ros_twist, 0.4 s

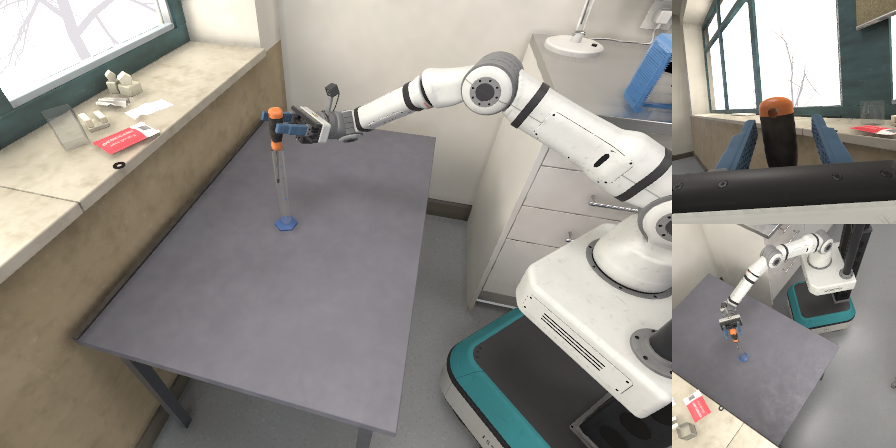R 663 526 316, -8 94 34, 100 8 1, 57. Camera -53 780 713, 63 -36 -69, -50 -87 0

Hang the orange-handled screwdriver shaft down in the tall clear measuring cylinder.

twist: {linear: {x: 0.004, y: -0.049, z: 0.007}, angular: {x: 0.00, y: 0.00, z: 0.00}}
gripper: {position: 0.072}
